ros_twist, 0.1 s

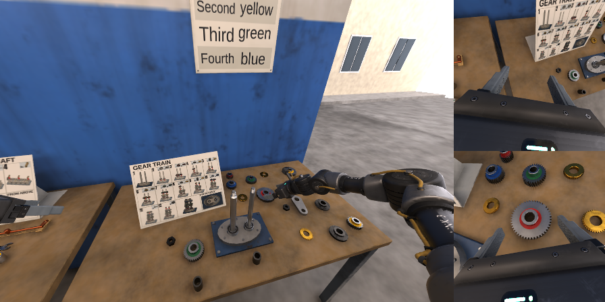R 686 -385 843, 60 35 -72, 50 -87 0, 110. L 509 412 1116, 59 -26 -77, -40 -92 0, 80. Base. Head -11 30. Camera 138 -18 1451, 85 -17 -50, -20 -98 0

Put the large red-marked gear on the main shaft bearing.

right_twist: {linear: {x: 0.022, y: 0.004, z: -0.079}, angular: {x: 0.00, y: 0.00, z: 0.00}}
right_gripper: {position: 0.110}
left_twist: {linear: {x: 0.000, y: 0.000, z: 0.000}, angular: {x: 0.00, y: 0.00, z: 0.00}}
left_gripper: {position: 0.080}
cmd_vel: {linear: {x: 0.000, y: 0.000}, angular: {z: 0.00}}
head: {pan: 0.00, tilt: 0.00}
